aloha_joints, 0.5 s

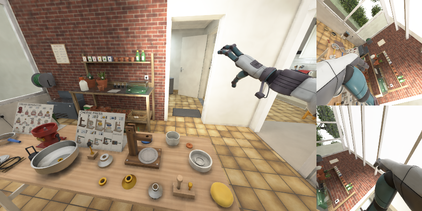R joints 49 86 -8 107 7 2 58, 759 -499 617, 96 7 -28, 21 47 86, 119, tips 21 -45 130, 30 160 130, 6 160 131. L joints 51 71 34 125 68 -81 120, 566 490 727, 80 -59 -12, -56 -80 20, 119, tips 21 13 152, 30 -130 154, 6 -130 154. Torso joints 460. Base. Camera 217 -17 673, 90 -17 -40, -18 -98 0
[0.889, 1.239, 0.586, 2.189, 1.186, -1.422, 2.087, 1.00, 0.021, 0.013, 0.152, 0.030, -0.130, 0.154, 0.006, -0.130, 0.154, 0.863, 1.499, -0.137, 1.871, 0.128, 0.040, 1.004, 1.00, 0.021, -0.045, 0.130, 0.030, 0.160, 0.130, 0.006, 0.160, 0.131, 0.460, 0.000, 0.000, 0.000]

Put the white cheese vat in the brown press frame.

[0.888, 1.237, 0.588, 2.190, 1.185, -1.423, 2.086, 1.00, 0.021, 0.013, 0.152, 0.030, -0.130, 0.154, 0.006, -0.130, 0.154, 0.995, 1.290, -0.322, 1.827, 0.559, -0.398, 1.112, 1.00, 0.021, -0.045, 0.130, 0.030, 0.159, 0.131, 0.006, 0.160, 0.131, 0.460, 0.000, 0.000, 0.000]
